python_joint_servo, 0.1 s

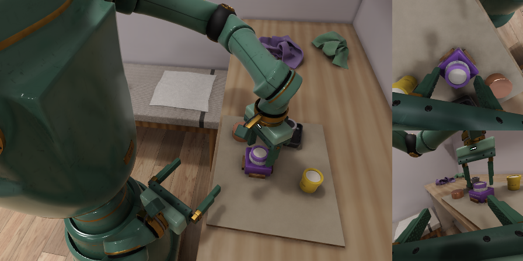R joints 28 47 -91 117 -94 -37 -42, 304 -15 75, 53 85 0, 84 -53 0, 110. L joints 68 24 -76 97 102 -116 142, 458 79 72, 0 0 -100, -56 83 0, 66. Torso joints 313. Base. Camera 369 -338 601, -11 66 -74, 99 13 -4
right.servo_j([0.497, 0.826, -1.580, 2.047, -1.636, -0.637, -0.737])
right.gripper.move(0.110)
left.servo_j([1.195, 0.410, -1.328, 1.698, 1.782, -2.017, 2.480])
left.gripper.move(0.066)
torso.move(0.313)
base.move(0.000, 0.000, 0.000)

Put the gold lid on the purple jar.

right.servo_j([0.496, 0.826, -1.580, 2.047, -1.636, -0.637, -0.738])
left.servo_j([1.223, 0.427, -1.331, 1.729, 1.818, -2.031, 2.510])
left.gripper.move(0.069)
